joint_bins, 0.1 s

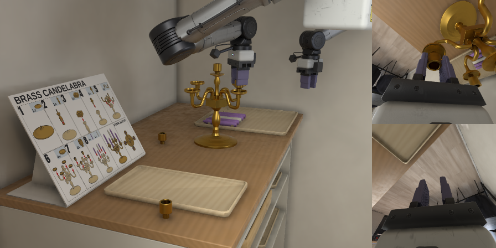R joints 68 66 -109 130 56 -68 78, 314 -290 1049, 0 0 -100, -8 -100 0, 28. L joints 53 35 -81 128 58 -98 154, 339 97 1103, 1 0 -100, 91 -42 1, 28. Torso joints 579. Base. Camera -547 1145 1321, 71 -65 -26, -67 -74 1

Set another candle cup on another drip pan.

128 128 128 128 128 128 128 76 134 128 120 128 129 133 87 4 128 128 128 128
